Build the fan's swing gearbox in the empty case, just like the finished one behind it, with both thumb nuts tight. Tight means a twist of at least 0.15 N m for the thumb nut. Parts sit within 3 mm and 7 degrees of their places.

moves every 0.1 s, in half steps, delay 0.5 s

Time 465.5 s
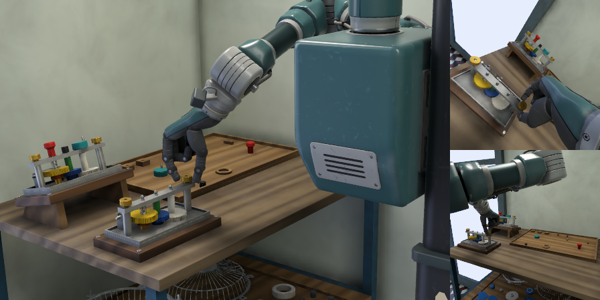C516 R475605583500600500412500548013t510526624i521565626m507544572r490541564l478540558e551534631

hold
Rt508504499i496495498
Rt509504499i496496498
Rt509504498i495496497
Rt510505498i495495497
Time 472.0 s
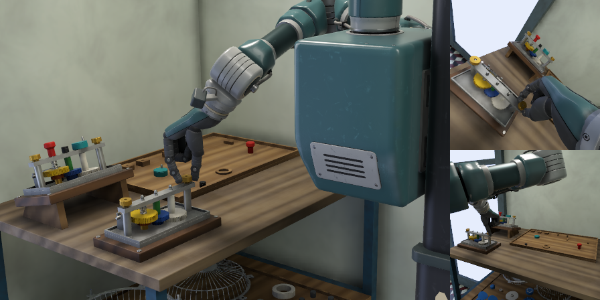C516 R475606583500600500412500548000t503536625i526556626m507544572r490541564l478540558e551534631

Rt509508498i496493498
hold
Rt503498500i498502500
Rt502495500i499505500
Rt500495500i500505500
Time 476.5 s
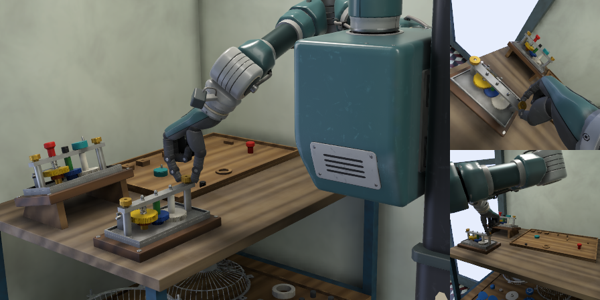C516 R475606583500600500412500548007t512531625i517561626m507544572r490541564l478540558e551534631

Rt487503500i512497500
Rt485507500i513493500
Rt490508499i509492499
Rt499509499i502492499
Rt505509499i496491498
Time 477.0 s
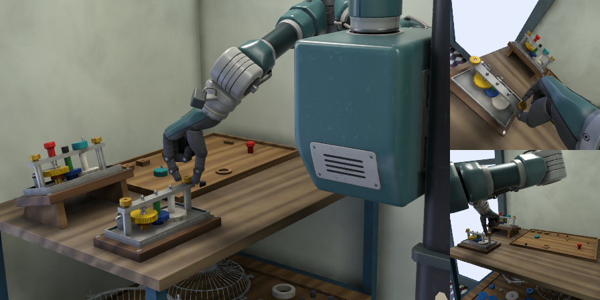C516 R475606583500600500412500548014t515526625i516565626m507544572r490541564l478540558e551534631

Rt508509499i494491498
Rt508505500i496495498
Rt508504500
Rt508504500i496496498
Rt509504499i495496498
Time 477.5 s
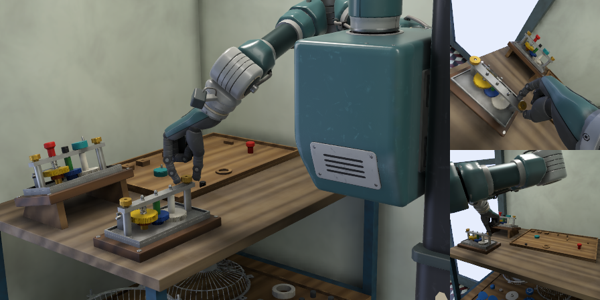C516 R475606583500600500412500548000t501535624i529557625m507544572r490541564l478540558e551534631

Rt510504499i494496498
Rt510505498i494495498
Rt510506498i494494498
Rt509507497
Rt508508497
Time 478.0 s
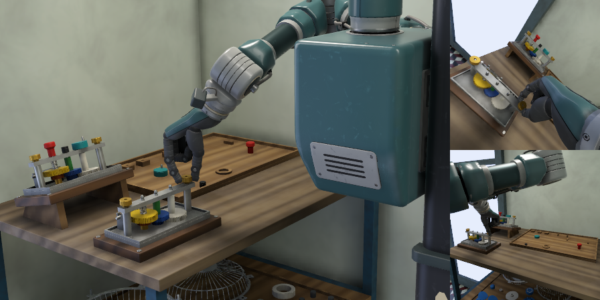C516 R475606583500600500412500548001t504535625i525557625m507544572r490541564l478540558e551534631

Rt504499500i499502500
Rt502496500i499505500
Rt500495500
Rt496497500i504503500
Rt489501500i510499500
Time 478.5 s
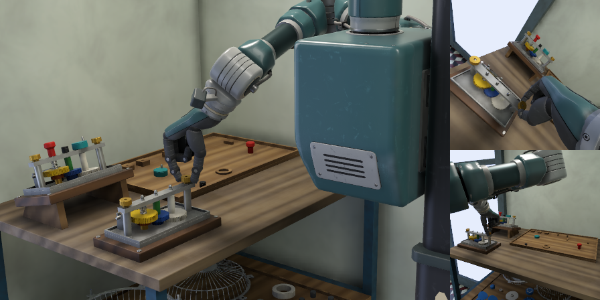C516 R475606583500600500412500548007t513530624i516561626m507544572r490541564l478540558e551534631

Rt486506500i514495500
Rt487508500i511493500
Rt495508500i505492499
Rt503509499i498491498
Rt508509499i495491497
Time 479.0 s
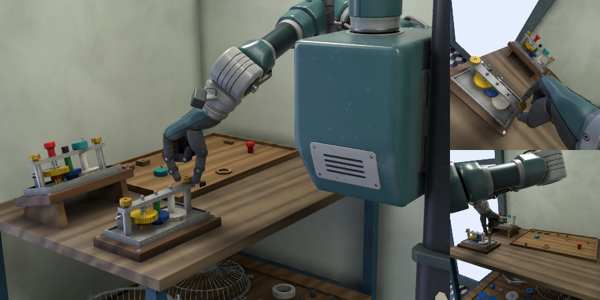C516 R475606583500600500412500548014t513526624i517565626m507544572r490541564l478540558e551534631

Rt508505499i495494498
hold
Rt508504500i496496499
Rt508504499i495496498
Rt509504499i494496498
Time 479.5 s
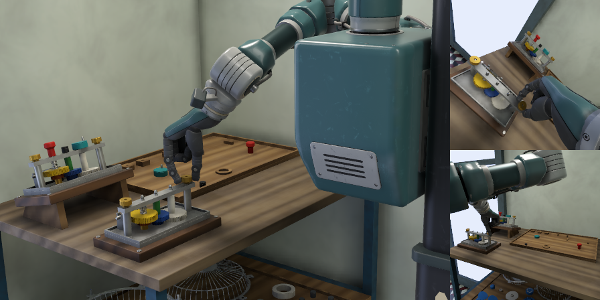C516 R475606583500600500412500548000t502536624i528555625m507544572r490541564l478540558e551534631

Rt510505498i494496497
Rt510506498i494495497
Rt510507498
Ri497493498
Rt504499500i498501501
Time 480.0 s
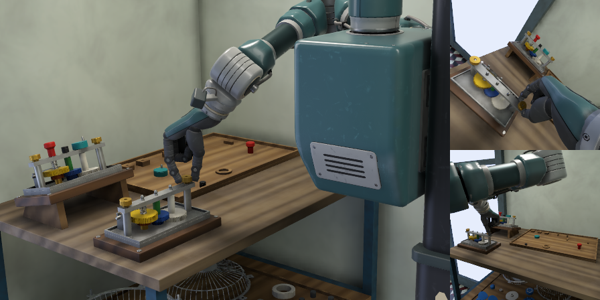C516 R475606583500600500412500548002t505534624i524557626m507544572r490541564l478540558e551534631

Rt503497499i499503500
Rt502495500i499505500
Rt498496500i502503500
Rt491499500i507501500
Rt486504500i512496500
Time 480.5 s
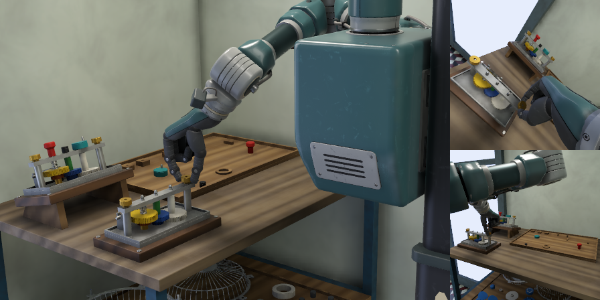C516 R475606583500600500412500548007t514530625i516561625m507544572r490541564l478540558e551534631

Rt486508500i513493500
Rt492508500i508493500
Rt500509500i501492499
Rt506509499i495491498
Rt508509499i494491497
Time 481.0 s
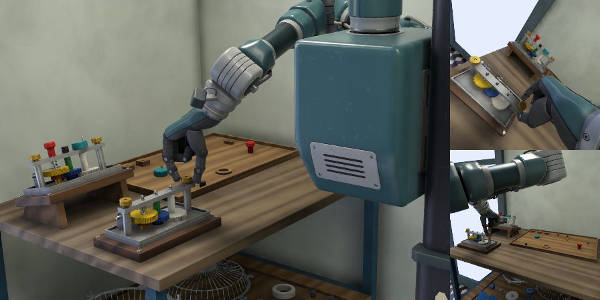C516 R475606583500600500412500548014t511526624i520565626m507544572r490541564l478540558e551534631

Rt508504499i496495498
R500500497i496496498
Rt509503499i496496498
Rt509504499i495496498
Rt510505499i495496498
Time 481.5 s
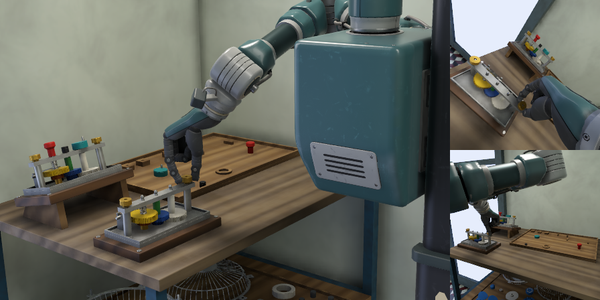C516 R475606583500600500412500548000t502536624i528555625m507544572r490541564l478540558e551534631

Rt510506498i494495497
Rt510507498i495494498
Rt509507498i496493498
hold
Rt503498500i498502500
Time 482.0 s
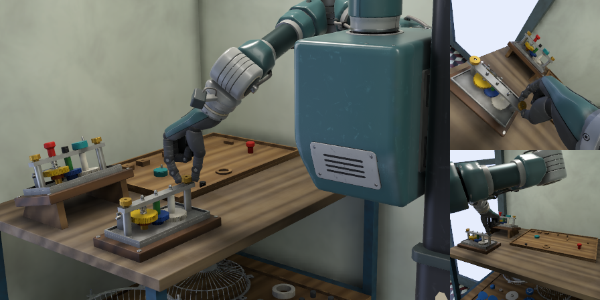C516 R475606583500600500412500548003t506533624i523558626m507544572r490541564l478540558e551534631

Rt502495500i499505500
Rt501496500
Rt495498500i505503500
Rt488502500i511498500
Rt485506500i514494500
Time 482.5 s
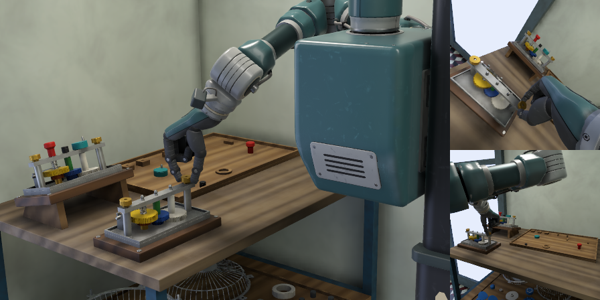C516 R475606583500600500412500548007t514530625i516561626m507544572r490541564l478540558e551534631

Rt489508499i510492499
Rt497508499i503492499
Rt504509499i497492498
Rt508509499i495491498
Rt508505500i496494498
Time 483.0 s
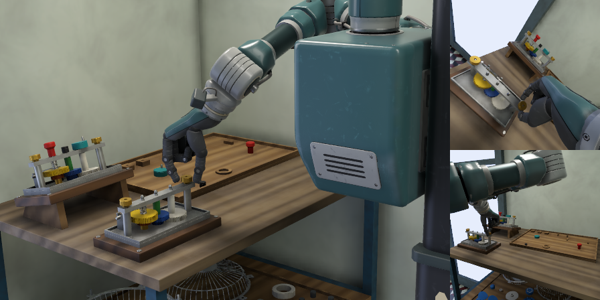C516 R475606583500600500412500548012t507527625i523564626m507544572r490541564l478540558e551534631

Ri496495499
Rt508504500i496496498
Rt509504499i495496498
Rt510504498i495496497
Rt510505498i494495497
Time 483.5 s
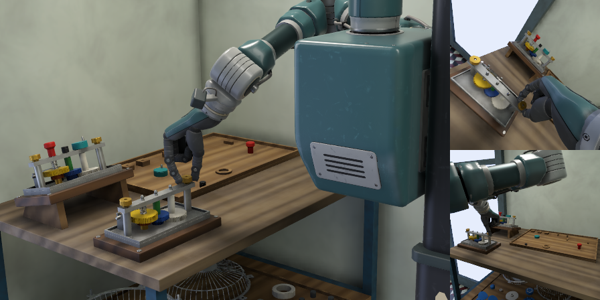C516 R475606583500600500412500548000t502536624i527555625m507544572r490541564l478540558e551534631

Rt510506498i494495498
Rt509507498i495494498
Rt508508498
Rt504499500i498501500
Rt503496500i499504500
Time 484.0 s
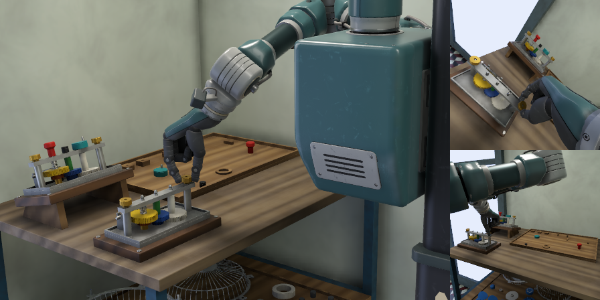C516 R475606583500600500412500548004t507532624i523559625m507544572r490541564l478540558e551534631

Rt501495500i499505500
Rt497497500i503503500
Rt490500500i509500500
Rt486505500i513496500
Rt486507500i512493500
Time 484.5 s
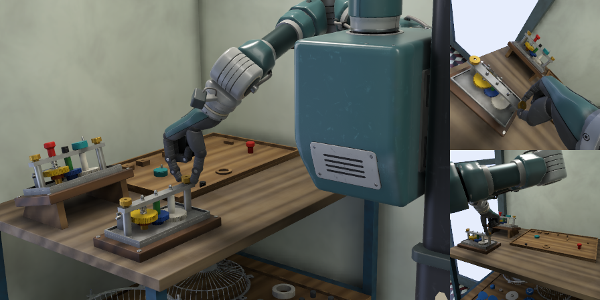C516 R475606583500600500412500548009t515529625i515562626m507544572r490541564l478540558e551535631

Rt493508499i506493499
Rt501509499i499492498
Rt507510499i495491498
Rt509506500i495493499
hold
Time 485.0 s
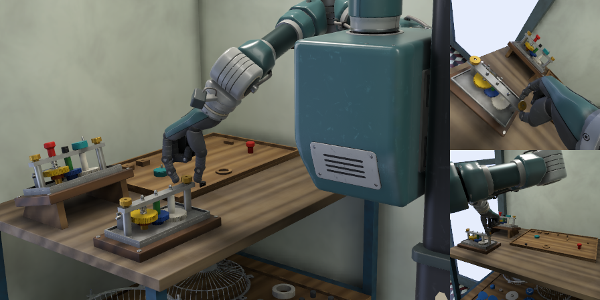C516 R475606583500600500412500548011t504528625i526563626m507544572r490541564l478540558e551534631

Rt508504499i496496498
Rt509504499i496496498
Rt509504499i495496498
Rt510505498i495495497
Rt510506498i494495497
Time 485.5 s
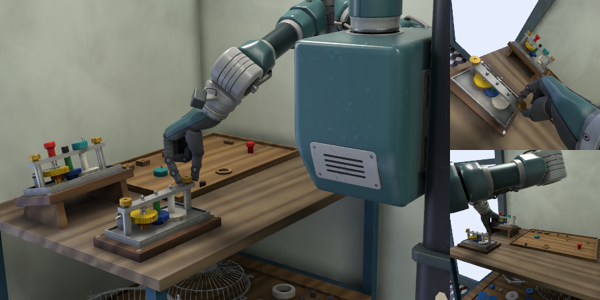C516 R475606583500600500412500548000t503536624i527555625m507544572r490541564l478540558e551534631

Rt510507498i495494498
Rt509508498i496493498
Rt505499500i497501500
Rt503497500i498503500
Rt502495500i499505500
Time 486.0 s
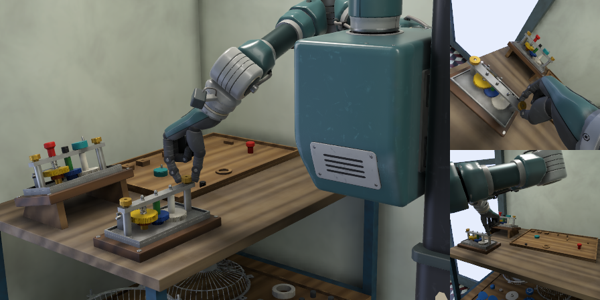C516 R475606583500600500412500548005t508532624i521559626m507544572r490541564l478540558e551534631

Rt499496500i501504500
Rt493499500i506502500
Rt488503500i512497500
Rt486507500i514493500
Rt491508499i509492499
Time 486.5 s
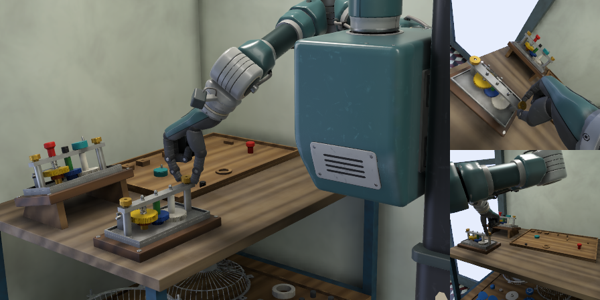C516 R475606583500600500412500548010t515528625i515563626m507544572r490541564l478540558e551534631

Rt498509499i502492499
Rt505509499i496491498
Rt507509499i494491498
Rt508505500i496495499
R500500497i496496499
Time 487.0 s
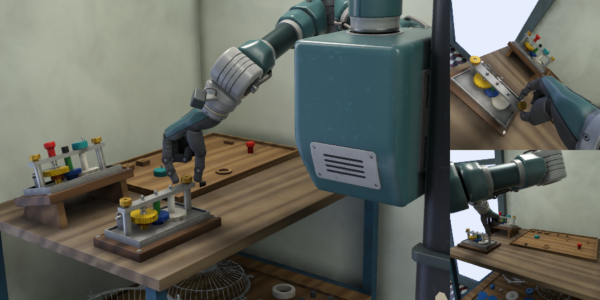C516 R475606583500600500412500548008t502530625i528561626m507544572r490541564l478540558e551534631

Rt509504500i496496498
Rt509504499i495496498
Rt510504498i495496497
Rt510505498i494495497
Rt510506498i494494497
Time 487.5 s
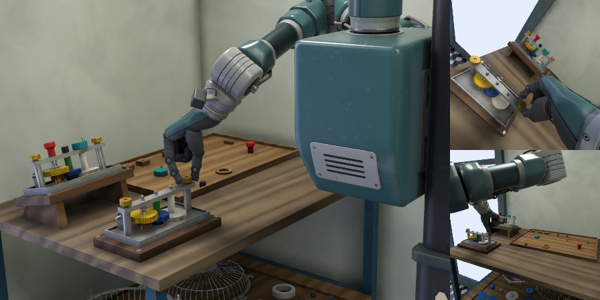C516 R475606583500600500412500548000t503536624i527555626m507544572r490541564l478540558e551534631

Rt510507498
Ri498493498
Rt504499500i498502500
Rt503496500i499505500
Rt502495500i499505500
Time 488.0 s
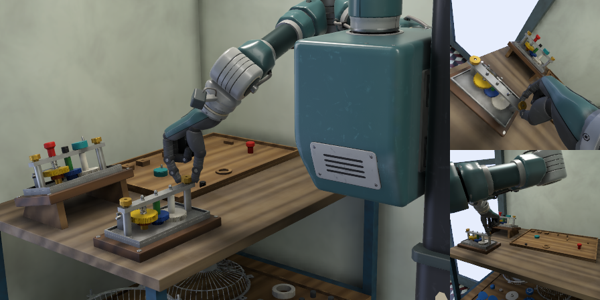C516 R475606583500600500412500548006t509531624i520560625m507544572r490541564l478540558e551535631

Rt496497500i504503500
Rt490501500i510499500
Rt486506500i514495500
Rt488508500i512493500
Rt495508500i505492500
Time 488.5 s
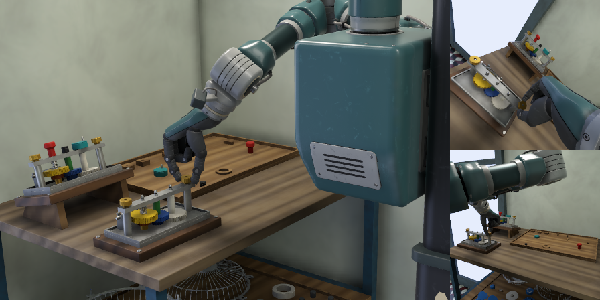C516 R475606583500600500412500548011t515528625i515563625m507544572r490541564l478540558e551535631

Rt503509499i498491498
Rt507509499i494490498
Rt508506499i495494498
Ri496496499
Rt508504499i496496498
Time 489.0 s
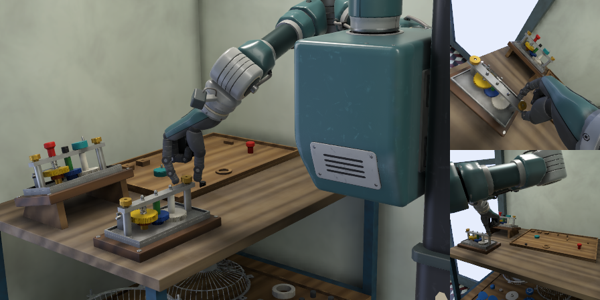C516 R475606583500600500412500548006t501531625i530560626m507544572r490541564l478540558e551535631

Rt509504499i495496498
Rt510504499i494496498
Rt511504499i494496498
Rt512505498i495495497
Rt512506498i495494497
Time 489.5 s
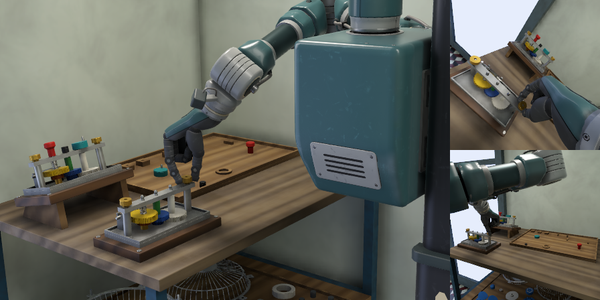C516 R475606583500600500412500548000t503535624i526555625m507544572r490541564l478540558e551535631

hold
Rt506499500i497501500
Rt505497500i499504500
Rt504495500i499505500
Rt499497500i502504500
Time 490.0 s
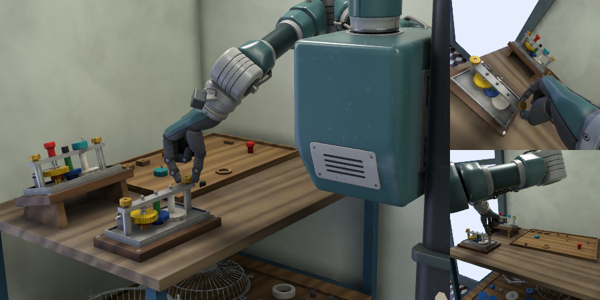C516 R475606583500600500412500548006t509531624i519560626m507544572r490541564l478540558e551535631

Rt492499500i508501500
Rt486504500i512496500
Rt486507500i513493500
Rt492508500i507492500
Rt500509500i501492499
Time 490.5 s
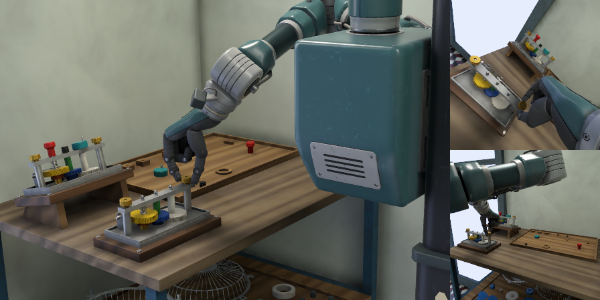C516 R475606583500600500412500548012t516527624i515564625m507544572r490541564l478540558e551535631

Rt506509499i495491498
Rt507509499i494491497
Rt508505500i496495499
Rt508504500i496495498
Rt509504499i496496498
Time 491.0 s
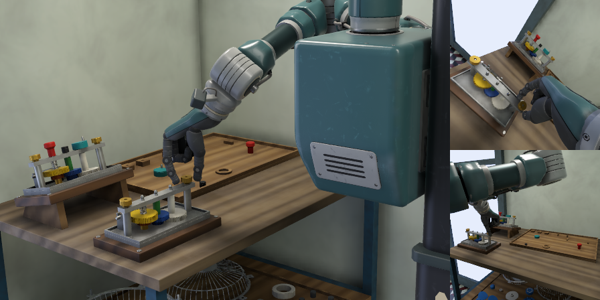C516 R475606583500600500412500548004t500533624i530558626m507544572r490541564l478540558e551535631

Rt510504499i495496498
Rt510504498i494496497
Rt511504499i494495498
Rt512505498i495494497
Rt511507498i496494498
Rt510508498
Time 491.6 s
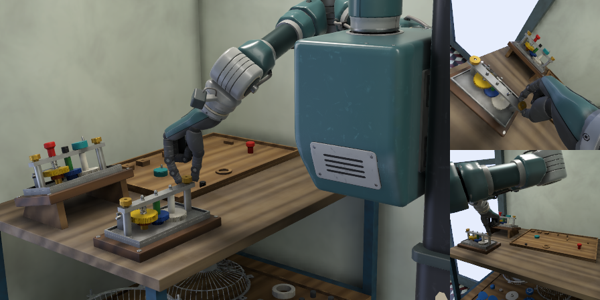C516 R475606583500600500412500548001t504535624i525557625m507544572r490541564l478540558e551535631

Rt506505499i499495499
Rt505499500i499501500
Rt505495500i499505500
Rt504495500
hold
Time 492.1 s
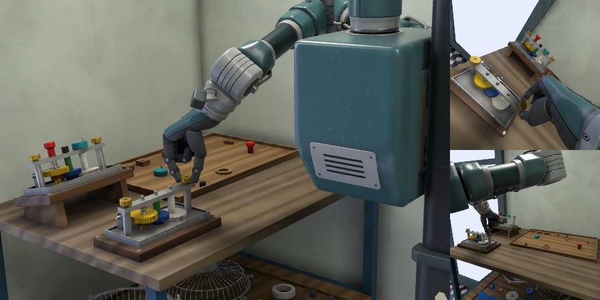C516 R475606583500600500412500548007t510531624i517560625m507544572r490541564l478540558e551535631

Rt499498500i500502500
Ri501501500
Rt500501500i500499500
Rt500501500i500501500m500500501r500500501
Rm500500502r500500502l500500501
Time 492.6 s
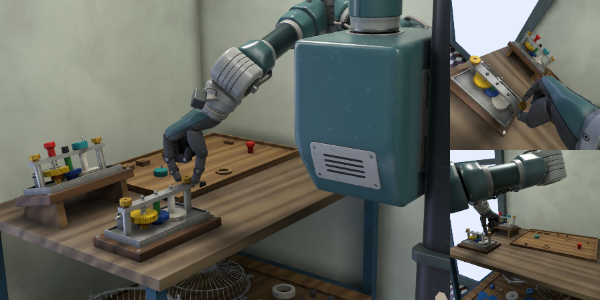C516 R475606583500600500412500548013t516526624i515565626m507544572r490541564l478540558e551535631

hold
Rt500504500i500494500l501499502
Ri500494500
Rt500504500i500494500
Rt500501500i501496500
Rt501514496i503484494m500500499r500500499l500500499
Rt503530488i506469485m500500497r500500497l500500497
Rt505542478i509458474l501500497
Rm500500497r500500497
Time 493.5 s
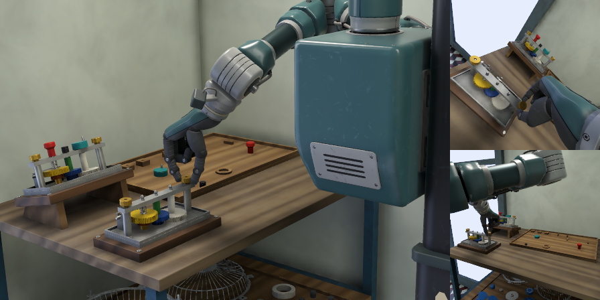C516 R475606583500600500412500548010t515529624i515563626m507544574r490541566l479539560e551535631

Rt505542478m500500497r500500497l501501497
Rm500500497
Rm500500497r500500497
Rm500500497r500501497l500500498
R501500499
Rm500500497r500501497l500500498
hold
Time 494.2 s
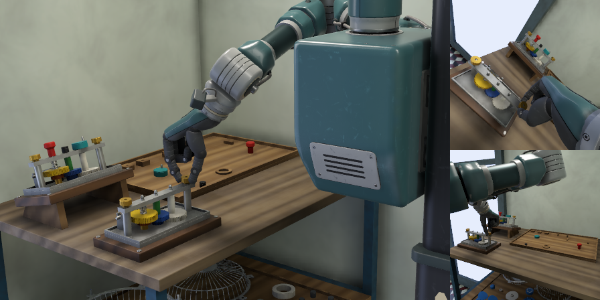C516 R475606583500600500412500548005t515532624i516560625m507544570r490541562l479539556e551535631

Rm500500497r500501498l500501499
hold
R500498497
Rm500501499r500501499l500501499
hold
Rt505535483i507464480r500501498
Rt505533485i507466482l500501499
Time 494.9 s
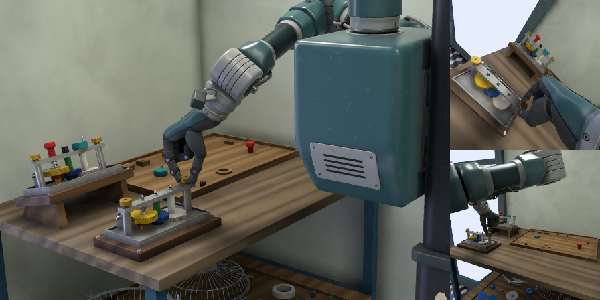C516 R475606583500600500412500548005t515532624i516560625m507544564r490542557l479540552e551535631

R501500499t503527488i505471486m500500499
Rt502520493i503479491
Rt502519494i503479492
Rt502521493i504477491
Rt503526490i505473488m500500501r499500500
Rt504531487i506469484
Rt503526490i499474487
Rt504530487i503470484
R501498499t505534484i506467481
Rt506538481i506463478l500500501
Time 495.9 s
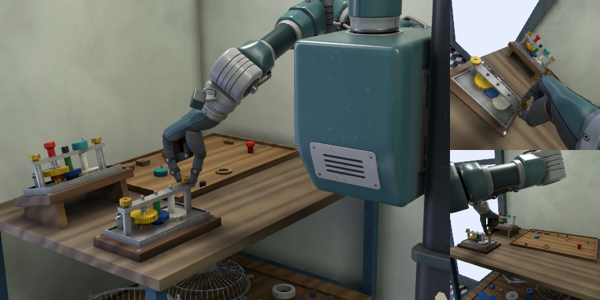C516 R475606583500600500412500548007t515531624i516560625m507545562r490543555l478542550e550535631

Rt507541478i508460474
Rt507541478
hold
hold
hold
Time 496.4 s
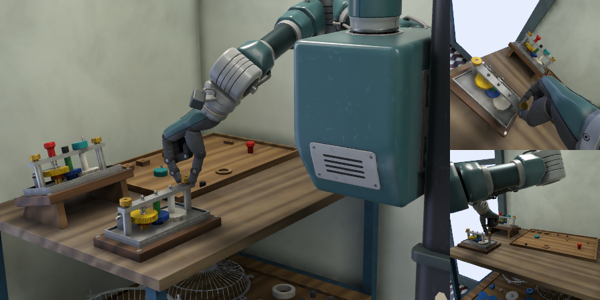C516 R475606582500600500412500548005t514532624i517558625m507545563r489543555l478542550e550535631

R501500501503504500500
R501500501503508500500
R500500500501508499500
R501500501500508500500
R501498501500508500500
R501498501500510500500
R501500501501510499500
R501500501501508499500
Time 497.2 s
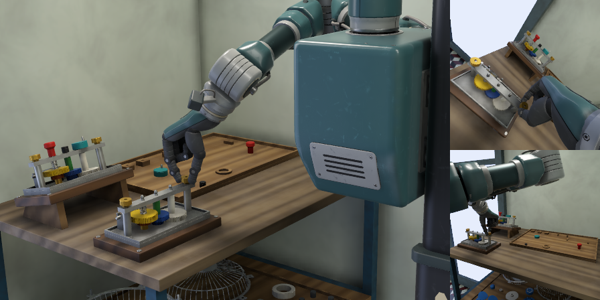C516 R475606582500600500414500551005t513532624i516558625m507545563r489543555l477542551e549535630

R501498501500508500500
R501498501500510500500
R501500501501510499500
R501500501501508499500
R503498500500508500500
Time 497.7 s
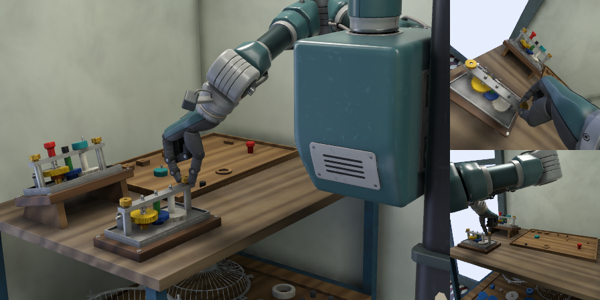C516 R475606582500600500418500557005t512532623i517558625m507545563r489543555l477542551e547535630

R503498500500508500500
R501500501501508499500t512540478i508461475
R501498501503510500500
R503498500501510501500
R503500500500508500500
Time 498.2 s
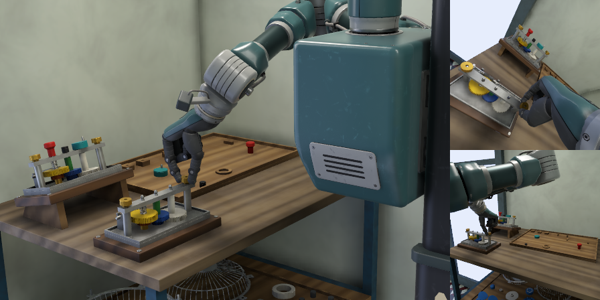C516 R474606582500600500422500563004t511532623i517558625m507545563r489543555l477542551e545535629

R501498501501508499500
R501498501501510499500
R503498500500508500500
R503498500500506500500
Rt513540478
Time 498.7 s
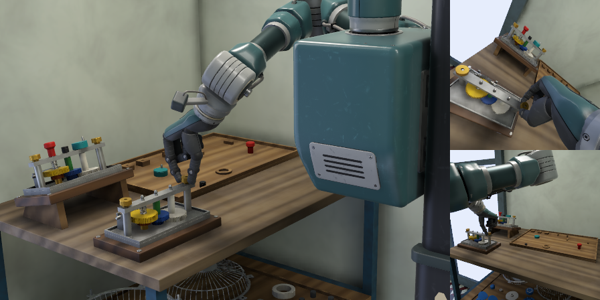C516 R474606582499600500427499568004t511533623i517558625m507545563r489543555l477542551e543535628

R503500500501504499500
hold
R503498500500504500500
R503498500500504500500t514540478
hold
